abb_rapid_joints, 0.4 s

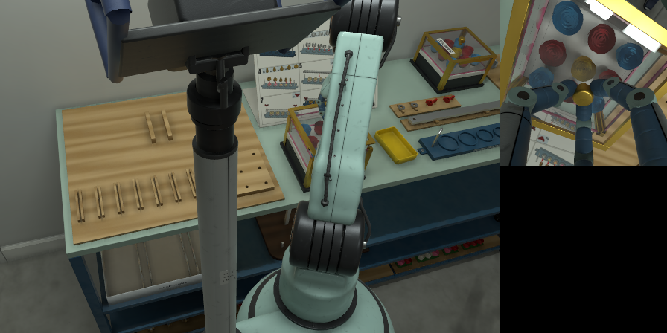R joints 31 25 103 4 46 -122, 402 -252 168, -2 -1 -100, 4 100 -1, 15, tips 0 -17 146, 14 8 146, -11 7 146. Torso joints 272. Base. Camera -389 317 1030, 60 -26 -75, -32 -94 7
MoveAbsJ [30.8,24.6,103.2,4.3,46.2,-121.5], vmax, fine, tool0;
g_MoveTo 15.0;
Set_thumb [0.0,-16.8,146.0];
Set_index [14.3,7.8,146.4];
Set_middle [-11.4,6.9,145.5];
Set_torso [271.7];
Set_base [0.0,0.0,0.0];

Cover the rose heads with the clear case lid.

MoveAbsJ [30.8,24.9,103.4,4.1,45.6,-121.4], vmax, fine, tool0;
g_MoveTo 0.0;
Set_thumb [1.0,6.2,133.0];
Set_index [-13.8,-10.4,124.9];
Set_middle [12.6,-8.0,127.5];
Set_base [0.0,-0.1,0.0];
